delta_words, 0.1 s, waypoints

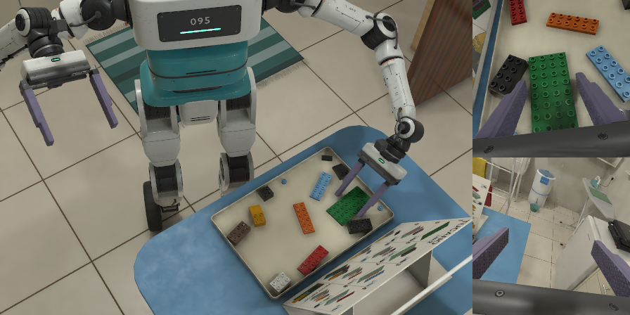R -288 974 740, 44 35 -83, -80 -26 -54, 128. L 359 1440 853, -53 72 -45, -65 0 76, 75. Base. Camera 1462, 2 82 57, 100 -3 0

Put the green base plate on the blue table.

R right 0 L right 0 tipaway 0 close 40 B500500500
